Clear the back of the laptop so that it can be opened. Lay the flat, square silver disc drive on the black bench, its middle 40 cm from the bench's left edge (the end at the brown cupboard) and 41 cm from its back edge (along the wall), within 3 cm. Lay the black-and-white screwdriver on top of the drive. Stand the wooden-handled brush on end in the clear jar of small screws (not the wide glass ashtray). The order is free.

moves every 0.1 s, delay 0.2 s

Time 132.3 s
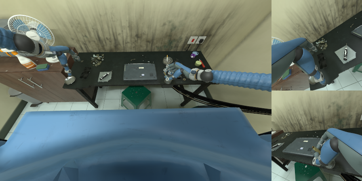C559 R565662388431573503497493600004t530553677i532597679m511570619r481564606e673561282 L372635389499600499502499400146t526511698i542339700m511339700r482436606e345487286

Rt500501499i500494499
Ri501495499m500499495r500500495
Rt500507501i500499501m500501505r500500504
Rt500504500m500501505
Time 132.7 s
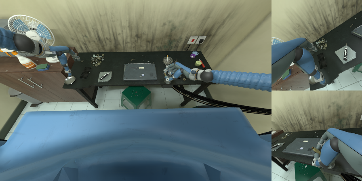C559 R565662388431573503497493600005t529550676i533592678m511569614r481565601e673561282 L372635389499600499502499400146t526511698i542339700m511339700r482436606e345487286

Ri500499499m500501499r500501500
Rm500499495r500500495
Rt501503499i501496498m500499495r500500495
Rm500500495r500500495
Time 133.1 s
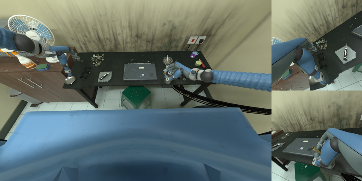C559 R565662388431573503497493600004t529552676i532593679m511570615r481565602e673561282 L372635389499600499502499400146t526511698i542339700m511339700r482436606e345487286

hold
Rt500504499m500501496r500501497
Rm500501497r500502498
hold
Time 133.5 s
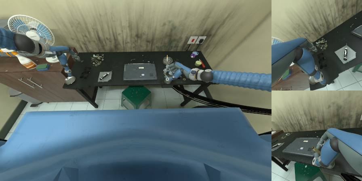C559 R565662388431573503497493600004t530552676i533593678m511570609r481565597e673561282 L372635389499600499502499400146t526511698i542339700m511339700r482436606e345487286

hold
R501498499500500501500
R502498499500500502500
R504497499500500504500
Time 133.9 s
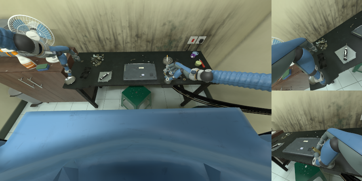C559 R565662388431573503497493600004t529552676i533593678m511571607r481567596e673561282 L372635389499600499502499400146t526511698i542339700m511339700r482436606e345487286

R505497499499500505500
R506497500499500507500
R508496500499500508500
R509496500499500509500
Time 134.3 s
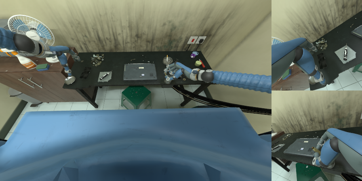C559 R566661388427568502497495600004t529552676i533593678m511571607r481567596e674565279 L372635389499600499502499400146t526511698i542339700m511339700r482436606e345487286

R510495500499500509500
R510495500499500509500
R509496499499500509500
R509497500499501509500
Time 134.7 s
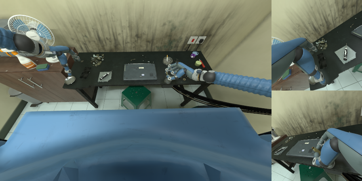C559 R569659388421561500497496600004t529552676i533593678m511571607r481567596e674570275 L372635389499600499502499400146t526511698i542339700m511339700r482436606e345488286

R509498500499501509500
R509498501499500509500
R510498501499500509500
R510498501498500509500
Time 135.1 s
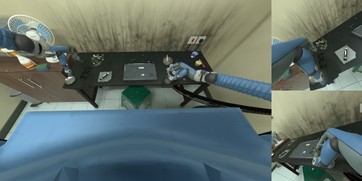C559 R571658389415553500498497600004t529552676i533593678m511571607r481567596e673575272 L372635389499600499502499400146t526511698i542339700m511339700r482436606e345488286

R510499501498500509500
R509499501498500509500
R509499500499500509500
R509498500499501509500
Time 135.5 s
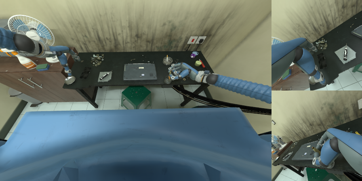C559 R574657389410544498497499600004t529552676i533593678m511571607r481567596e672578272 L372635389499600499502499400146t526511698i542339700m511339700r482436606e345488286

R511499500499501509500
R510499500498500509500
R510500500498500509500e491517504
R509501499498500509500e491517505
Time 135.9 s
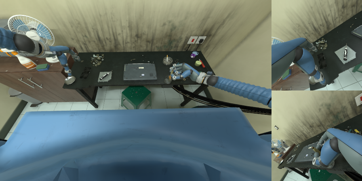C559 R578656390406535498498500600004t529552676i533593679m511571607r481567596e671582272 L372635389499600499502499400146t526511698i542339700m511339700r482436606e345487286

R509500499499500509500
R510500499499500509500
R509500499499500509500
R508500500499500508500
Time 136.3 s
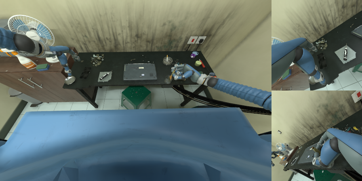C559 R581656390403524497497501600004t529552676i533593679m511571607r481567596e669586272 L372635389499600499502499400146t526511698i542339700m511339700r482436606e345488286

R507500500499500507500
R504500500499500506500
R503500500499500504500
hold
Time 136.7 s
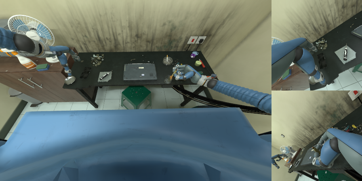C559 R583656390401516497497502600004t529552676i533593679m511571607r481567596e667590273 L372634389499600499502499400146t526511698i542339700m511339700r482436606e345487286

hold
hold
hold
hold
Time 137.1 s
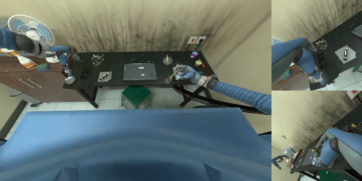C559 R583656390401514497497503600004t529552676i533593679m511571607r481567596e666591273 L372635389499600499502499400146t526511698i542339700m511339700r482436606e345487286

hold
hold
hold
hold
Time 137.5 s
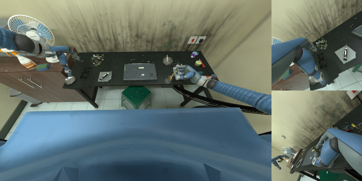C559 R583656390401515497497503600004t529552676i533593679m511571607r481567596e666590273 L372635389499600499502499400146t526511698i542339700m511339700r482436606e345487286

hold
hold
hold
hold
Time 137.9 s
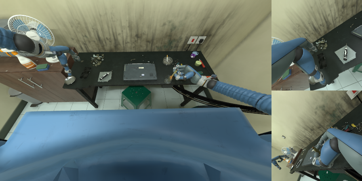C559 R583656390401515497497503600004t529552676i533593679m511571607r481567596e666590273 L372635389499600499502499400146t526511698i542339700m511339700r482436606e345487286

hold
hold
Rt501502499i500498499
Rt500501500i500499500
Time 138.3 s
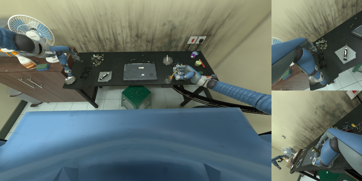C559 R583656390401515497497503600004t529552676i533593679m511571607r481567596e666590273 L372635389499600499502499400146t526511698i542339700m511339700r482436606e345487286

Rt500499500i500501500
Rt500497500i500503500
Rt500496500i500504500
Rt500494500i499508500m500500502r500499502
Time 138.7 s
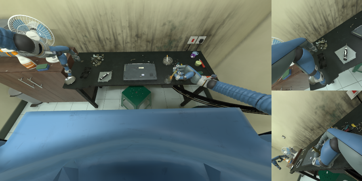C559 R583656390401515497497503600006t529551676i533595679m511571607r481567596e666590273 L372635389499600499502499400146t526511698i542339700m511339700r482436606e345487286

Rt500489502i498513500m500499507r500498506
Rt500493501m500499509r500498508
Rt500496500m499500508r500499507
Rt500500499m499500505r500500504
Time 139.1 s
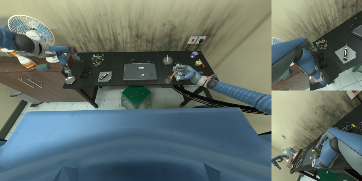C559 R583656390401515497497503600022t529541678i531607679m511570614r482565601e666590273 L372635389499600499502499400146t526511698i542339700m511339700r482436606e345487286

Rt500500499r500500503
hold
Rm500500501
hold
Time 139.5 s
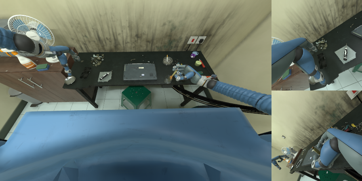C559 R583656390401515497497503600023t529540676i531609679m510570619r482565606e666590273 L372635389499600499502499400146t526511698i542339700m511339700r482436606e345487286

hold
hold
hold
hold
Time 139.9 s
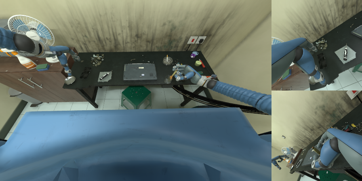C559 R583656390401515497497503600023t529540676i531609679m510570619r482565606e666590273 L372635389499600499502499400146t526511698i542339700m511339700r482436606e345487286

hold
hold
hold
hold
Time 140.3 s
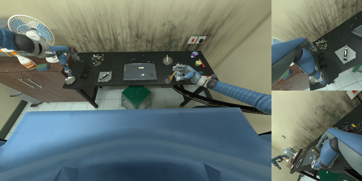C559 R583656390401515497497503600023t529540676i531609679m510570619r482565606e666590273 L372635389499600499502499400146t526511698i542339700m511339700r482436606e345487286

hold
R501497498
R504496499
R507494499
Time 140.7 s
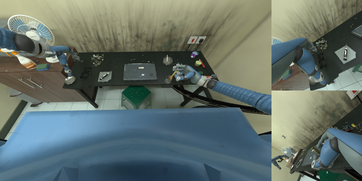C559 R583656390401515497497503600023t529540676i531609679m510570619r482565606e666590273 L372635389499600499502499400146t526511698i542339700m511339700r482436606e345487286

R510493499500500499500
R514492499
R517491500500500498500
R518490500
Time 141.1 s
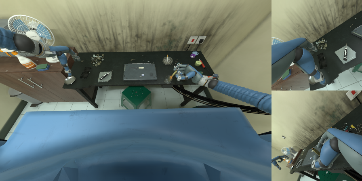C559 R586655390401515497497503600023t529540676i531609679m510570619r482565606e667589273 L372635389499600499502499400146t526511698i542339700m511339700r482436606e345487286

R518489501501500498500
R517490500
R516491499
R512493499500500499500
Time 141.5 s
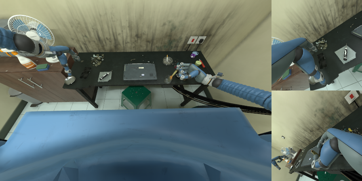C559 R593652391402517497497502600023t529540676i531609679m510570619r482565606e669585272 L372634389499600499502499400146t526511698i542339700m511339700r482436606e345487286

R508495499
R504496499
hold
hold
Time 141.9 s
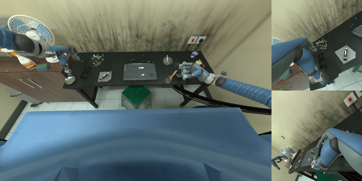C559 R596651391402518497498502600023t529540676i531609679m510570619r482565606e670584272 L372634389499600499502499400146t526511698i542339700m511339700r482436606e344487286

hold
hold
R501495498500500499500t500496503i498507507
R502492497500500498500t499492514i496510519
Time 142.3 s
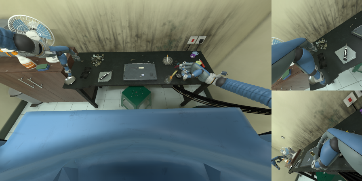C559 R596651391402518497498502600023t529540676i531609679m510570619r482565606e670584272 L372634389499600499502499400146t526511698i542339700m511339700r482436606e345487286

R505487496500500497500t498481520i496520518
R507483494501500495500t498476515i498524510
R509478493501500494500t498471507i500525503
R510475492501500493500t499472502i500525501
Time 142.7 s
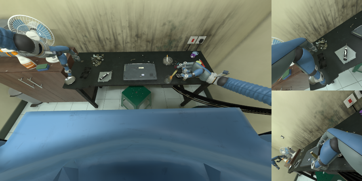C559 R597648390402521497498502600054t527521696i526632699m510570619r482565606e672580270 L372634389499600499502499400146t526511698i542339700m511339700r482436606e345487286

R510472492500499492500t503472499i501520500
R510472492500499492500t503483499i501513499e510477490
R510470491501499492500t499490498i500509498
R509470490501499492500
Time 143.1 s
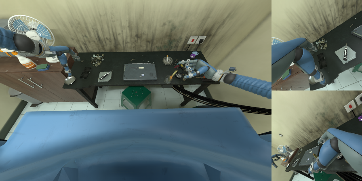C559 R601640388404529497498502600104t529486697i527661699m510570619r482565607e677570266 L372634389499600499502499400146t526511698i542339700m511339700r482436606e345487286

R509469491501500492500
R509469491501500493500
R511471492501500493500i500501500
R511472492501499493500
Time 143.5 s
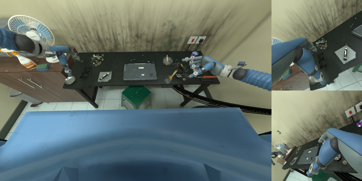C559 R605631385408539498498502600110t526482696i526666698m510570619r482565607e680560260 L372635389499600499502499400146t526511698i542339700m511339700r482436606e344487286

R510474493501499493500
R508477493501499494500
R506482495500499495500
R504485497
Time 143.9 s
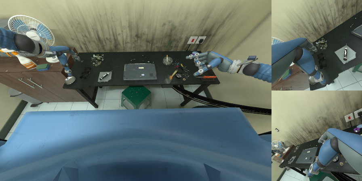C559 R609623383411546498498501600109t526482696i526665698m510570619r482565607e682552255 L372635389499600499502499400146t526511698i542339700m511339700r482436606e345488286

R502491499500500498500
R501494499
R500497499501500500500
hold
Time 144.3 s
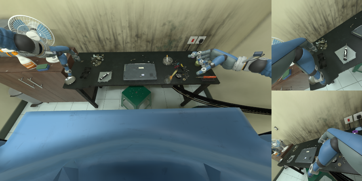C559 R610621383413549497498502600109t526482696i526665698m510570619r482565607e683550254 L372635389499600499502499400146t526511698i542339700m511339700r482436606e344488286

hold
hold
hold
hold
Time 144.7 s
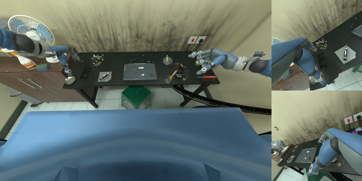C559 R610621383412548498498501600109t526482696i526665698m510570619r482565607e683550254 L372635389499600499502499400146t526511698i542339700m511339700r482436606e344488286

hold
hold
hold
hold
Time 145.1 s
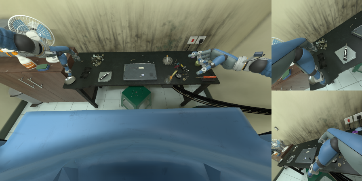C559 R610621383412548498498501600109t526482696i526665698m510570619r482565607e683550254 L372635389499600499502499400146t526511698i542339700m511339700r482436606e344488286

hold
hold
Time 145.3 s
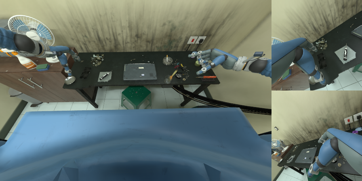C559 R610621383412548498498501600109t526482696i526665698m510570619r482565607e683550254 L372635389499600499502499400146t526511698i542339700m511339700r482436606e344488286

hold
hold
hold
hold
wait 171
done
